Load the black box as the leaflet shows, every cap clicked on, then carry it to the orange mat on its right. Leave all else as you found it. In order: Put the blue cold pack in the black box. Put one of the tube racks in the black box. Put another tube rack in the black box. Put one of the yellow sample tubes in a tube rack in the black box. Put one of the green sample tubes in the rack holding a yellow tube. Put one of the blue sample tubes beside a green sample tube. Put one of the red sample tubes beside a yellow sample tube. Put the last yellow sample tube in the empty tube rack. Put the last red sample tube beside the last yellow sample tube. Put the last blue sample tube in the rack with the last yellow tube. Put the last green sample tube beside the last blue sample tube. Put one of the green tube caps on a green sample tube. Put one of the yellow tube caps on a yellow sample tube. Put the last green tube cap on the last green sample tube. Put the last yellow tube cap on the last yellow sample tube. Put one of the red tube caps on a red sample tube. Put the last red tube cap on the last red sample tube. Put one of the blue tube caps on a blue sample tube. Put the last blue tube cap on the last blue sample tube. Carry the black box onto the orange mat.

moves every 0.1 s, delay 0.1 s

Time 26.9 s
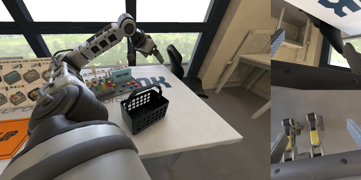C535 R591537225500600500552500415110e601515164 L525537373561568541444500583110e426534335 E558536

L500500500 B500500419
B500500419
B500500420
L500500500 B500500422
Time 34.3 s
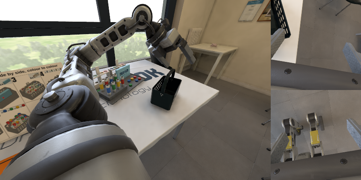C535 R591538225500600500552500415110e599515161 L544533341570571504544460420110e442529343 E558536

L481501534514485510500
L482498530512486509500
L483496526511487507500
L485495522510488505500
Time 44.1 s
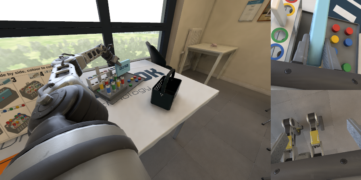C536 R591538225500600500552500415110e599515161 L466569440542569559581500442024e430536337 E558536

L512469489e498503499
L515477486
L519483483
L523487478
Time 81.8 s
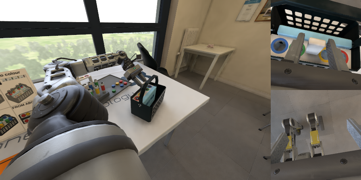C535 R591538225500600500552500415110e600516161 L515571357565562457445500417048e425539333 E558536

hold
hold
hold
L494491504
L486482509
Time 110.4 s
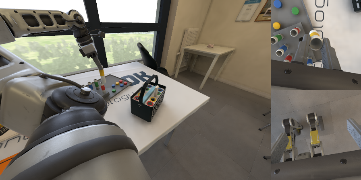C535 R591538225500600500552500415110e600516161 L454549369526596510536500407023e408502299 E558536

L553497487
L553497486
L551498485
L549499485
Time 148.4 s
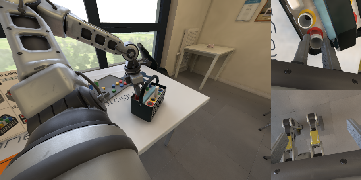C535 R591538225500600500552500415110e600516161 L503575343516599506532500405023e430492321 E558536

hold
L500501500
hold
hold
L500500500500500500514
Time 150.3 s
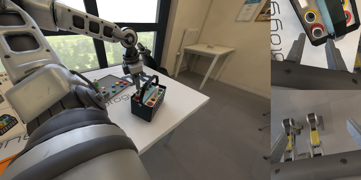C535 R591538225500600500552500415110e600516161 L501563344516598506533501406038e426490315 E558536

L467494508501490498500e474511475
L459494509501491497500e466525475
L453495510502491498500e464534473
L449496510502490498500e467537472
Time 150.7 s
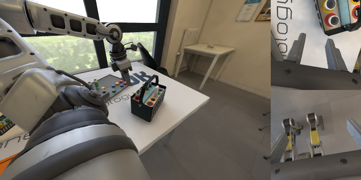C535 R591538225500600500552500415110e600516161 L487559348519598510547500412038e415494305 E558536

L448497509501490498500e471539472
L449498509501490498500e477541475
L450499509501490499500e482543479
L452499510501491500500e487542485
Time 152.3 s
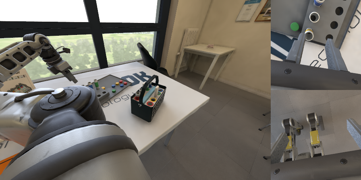C535 R591538225500600500552500415110e600516161 L409567364514596523587499450038e397535282 E558536

L498521501e502525502
L500519501500499501500e503527503
L501513501e504522503
L500508500
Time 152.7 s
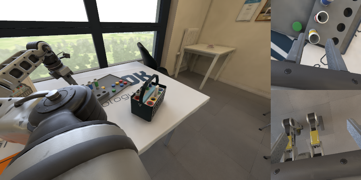C536 R591537225500600500552500415110e600516162 L407574365513596524589500454038e398544283 E558536

hold
hold
hold
L500503499e502509502
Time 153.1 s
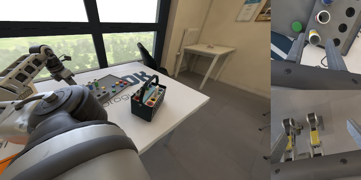C535 R591538225500600500552500415110e600516161 L407577365512596524589500455038e399548283 E558536

L501508499e505518503
L500512500e508526505
L499515499e511530507
L499513499e511528507
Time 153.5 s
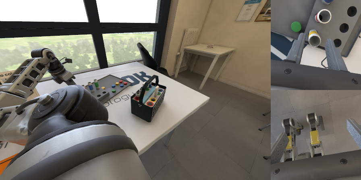C535 R591538225500600500552500415110e600516161 L407581365513596524589500454038e401555284 E558536

L500509500e509520506
hold
L500501500
hold
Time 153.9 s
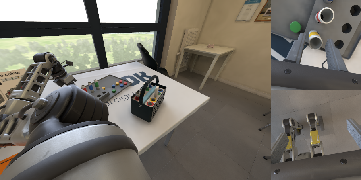C535 R591539225500600500552500415110e600516161 L406584364513596524589500455038e404564287 E558536

hold
L500500500500500500462
hold
hold
hold
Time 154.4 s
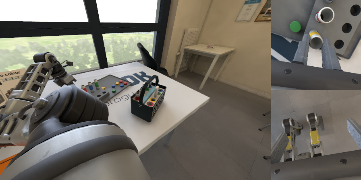C535 R591538225500600500552500415110e600516161 L406584364513596524589500455023e404564287 E558536

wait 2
L500497500
L500492500
L500485500
L500479500e493482501
L500474500
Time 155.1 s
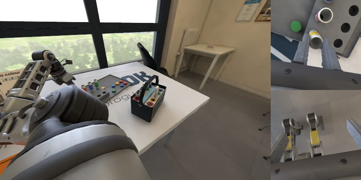C535 R591538225500600500552500415110e600516161 L406581364512596524589500455023e404562287 E558536

L501470500e492476502
L501462499e492471504
L501455499e492464504
L501457499e494464504
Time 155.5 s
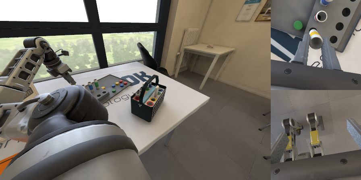C535 R591538225500600500552500415110e600516161 L407570364512596524589500455023e400551288 E558536

L503464500
L507472500500498500500e499478503
L512478501500496500500e499479500
L519482502500495500500
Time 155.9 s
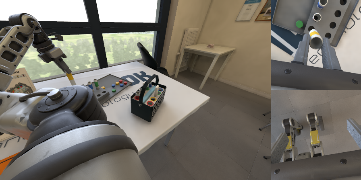C536 R591538225500600500552500415110e600516161 L408552364512596524590500456023e399538290 E558536

L526484503500495500500
L533484504500495500500e502481507
L538485504500495499500
L544486503500495499500
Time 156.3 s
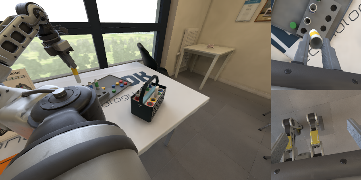C535 R591538225500600500552500415110e600516161 L419544365510596525593500462023e399531292 E558536

L548487504500496500500e506479514
L551488505500496500500e508472516
L554489505500495499500
L556491503500495499500e514474522
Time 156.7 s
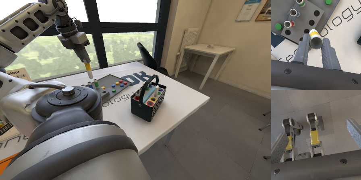C536 R591538225500600500552500415110e600516161 L436539366508596526595500468023e402521299 E558536

L556492502500496500500e517473522
L556491499500496500500e520470521
L555492498500495499500
L552493495500495499500
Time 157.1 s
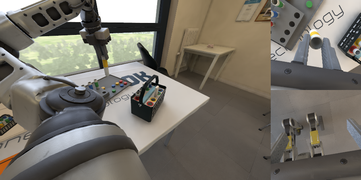C535 R591538225500600500552500415110e600516161 L463535367506596526597500475023e409510309 E558536

L550493493501495499500
L547493491501495500500e526485523
L544493489500496500500
L540493485500496499500
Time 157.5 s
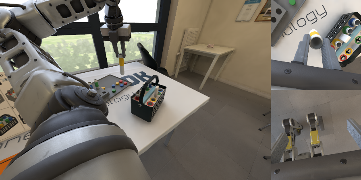C535 R591538225500600500552500415110e600516161 L484532364504596527599500483023e420503320 E558536

L537493483500495499500
L537494479500495499500
L537496476500495500500
L537496475500495500500
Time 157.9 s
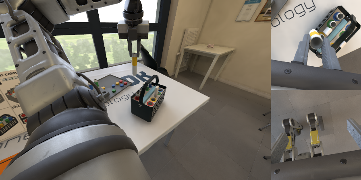C535 R591538225500600500552500415110e600516161 L501529357503596527600500490023e431493323 E558536

L537497475500496499500e530475497
L537502475500497499500
L535509477e531486502
L526520483500499500500e522499510
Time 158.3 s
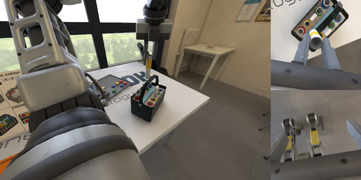C535 R591538225500600500552500415110e600516161 L516529346501596527600500496023e444482322 E558536

L513530492
L504540498
L500545499
L499540499
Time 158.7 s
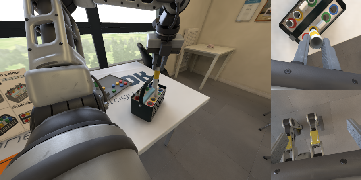C535 R591538225500600500552500415110e600516161 L524541341500596527600500498023e451482326 E558536

L499529500
L500518501
L500510501
L500505500
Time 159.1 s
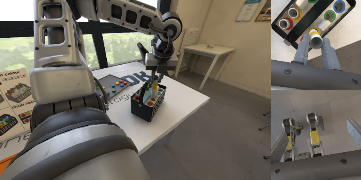C535 R591538225500600500552500415110e600516161 L523554341501596527600500497023e453485329 E558536

hold
hold
hold
L501502500500500499500
L501504499
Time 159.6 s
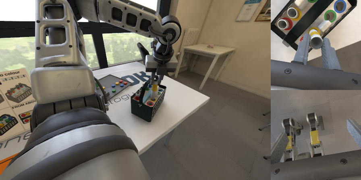C535 R591538225500600500552500415110e600516161 L523556341501596527600500497023e453485329 E558536

L501507499
L501510499
L500513500
L500514500
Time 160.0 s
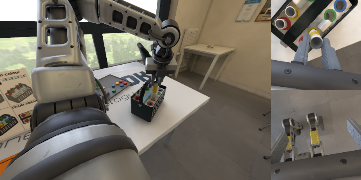C535 R591538225500600500552500415110e600516161 L524559341501596527600499497023e454485330 E558536

L500517500e502507507
L500520500500500499500
L500523500
L500523500
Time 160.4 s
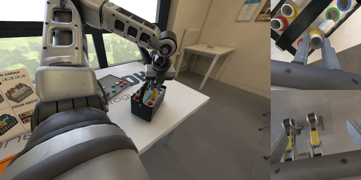C535 R591538225500600500552500415110e600516161 L524566341502596527600499497023e455488332 E558536

L500519500
L499515500
L499509500
L500505500
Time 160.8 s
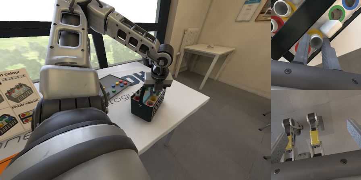C535 R591538225500600500552500415110e600516161 L524574341502596527600498497023e458489334 E558536

hold
hold
L500500501
hold
L500500500
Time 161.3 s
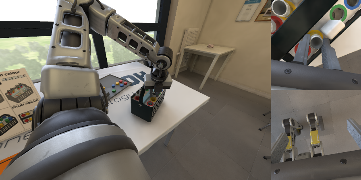C535 R591538225500600500552500415110e600516161 L524576341502596527600498497023e459490334 E558536

hold
L500500500500500500514
L500500500500500500505
hold
hold
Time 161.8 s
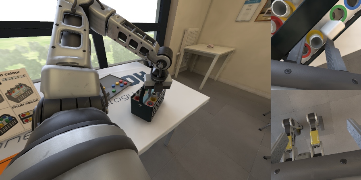C535 R591538225500600500552500415110e600516161 L524576341502596527600498497027e459490334 E558536

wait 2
L500497500
L501493500
L501487500
L500481500
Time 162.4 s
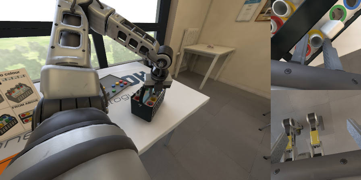C535 R591538225500600500552500415110e600516161 L524575341502596527600498497028e458489334 E558536

L499472499
L499464500
L500461500
L500463500500500501510
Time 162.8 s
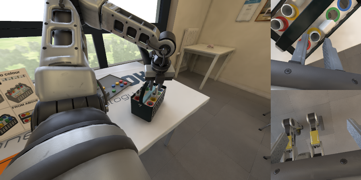C535 R591538225500600500552500415110e600516161 L524563341503596527600498497028e454487331 E558536

L499473500499501501500
L496485501
L489493504499502500500
L481496506498503500500
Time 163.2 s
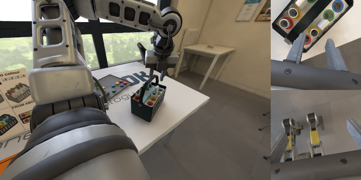C535 R591538225500600500552500415110e600516161 L523551341502596526600499496038e451485328 E558536

L471496508498503500500
L464497510498502501500
L460498511498502501500
L459500512498502501500e463532495
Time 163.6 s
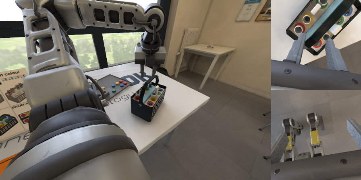C535 R591538225500600500552500415110e600516161 L512549344503597524600499492038e438494329 E558536

L458500512499503501500
L457500513499503501500
L455500513498502501500
L452499515498501502500
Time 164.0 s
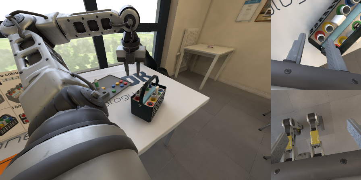C535 R591539225500600500552500415110e600516161 L494549349504598521599499488038e422506324 E558536

L450498516498502502500
L452499514498503501500
L454500513
L456500513500502501500
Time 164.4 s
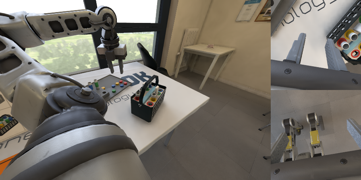C535 R591539225500600500552500415110e600516161 L474549356504598517599499484038e411507310 E558536

L456501513500503501500
L454505513500503501500
L452508514500502500500
L452510515500502500500
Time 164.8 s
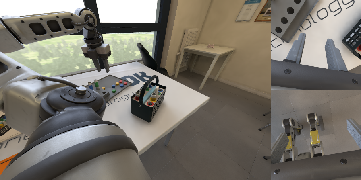C535 R591539225500600500552500415110e600516161 L455550361504599517598499481038e405509299 E558536

L452513515500502501500
L453515514500503501500
L455516513e495513493
L459517511501503501500
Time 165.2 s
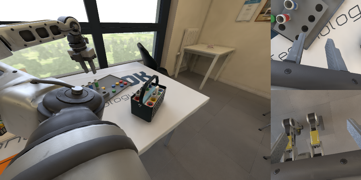C535 R591539225500600500552500415110e600516161 L435555368505599516597499477038e402513294 E558536

L463518510501503501500
L468518508500503500500
L473518507500502500500
L481519506500502501500
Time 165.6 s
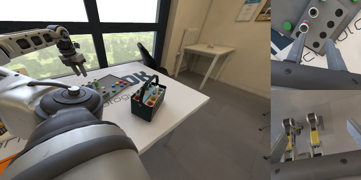C535 R591538225500600500552500415110e600516161 L419563372505599516596499473038e401517293 E558536

L489519504500502501500
L496521502
L500522501
L502519501
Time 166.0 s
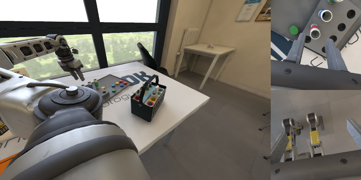C535 R591538225500600500552500415110e600516161 L413571374505599516596500471038e400520294 E558536

L502513501
hold
hold
hold
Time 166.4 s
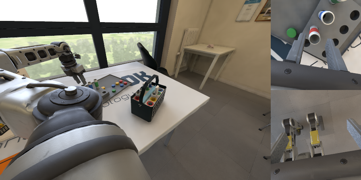C535 R591538225500600500552500415110e600516161 L414577374505599516596500471038e400521294 E558536

hold
L499504500
L499508499e498507498
L499513499
L500515500
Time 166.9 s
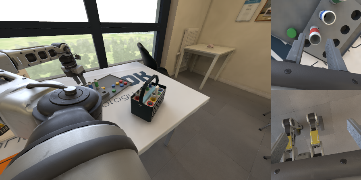C536 R591538225500600500552500415110e600516161 L413579374505599516596500471038e400523294 E558536

L500513500501500500500
L499508499
hold
hold
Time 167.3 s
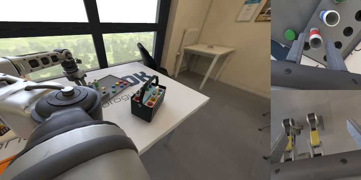C535 R591539225500600500552500415110e600516161 L413585374505598517596500471038e400526293 E558536

hold
L500500500500500500462
hold
hold
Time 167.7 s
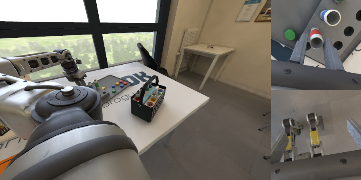C535 R591539225500600500552500415110e600516161 L413585374505598517596500471023e400526293 E558536

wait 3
L500497500
L500493501
L500486500
L500480500
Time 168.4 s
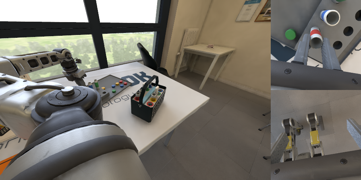C535 R591539225500600500552500415110e600516161 L413583374505598517596500471023e400525293 E558536

L500473500
L500468500
L501460499e503489501
L502454499
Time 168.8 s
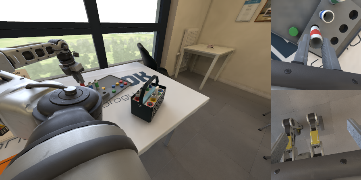C535 R591539225500600500552500415110e600516161 L413573374505598517596500471023e400521293 E558536

L503456499
L503462499499499500500
L507471499499497500500
L513478498500496500500
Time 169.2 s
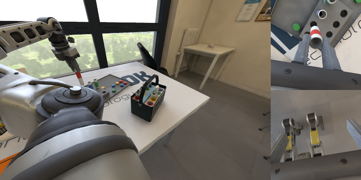C535 R591538225500600500552500415110e600516162 L414553373505598517596500471023e402514294 E558536

L521481496500495500500
L527482494500495499500e502493502
L533484493500495500500
L538486492500495500500
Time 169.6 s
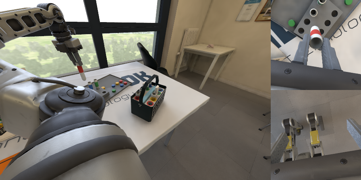C535 R591538225500600500552500415110e600516161 L422544372504598517598500478023e404509295 E558536

L544487491500495500500
L548488491500495499500
L550489490500494499500
L551489490500494499500
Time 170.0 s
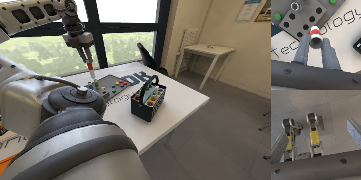C535 R591539225500600500552500415110e600516161 L440539368502598518599500486023e406505297 E558536

L553489488499495500500
L553489487499495500500
L552491485500495499500
L550492484500495499500
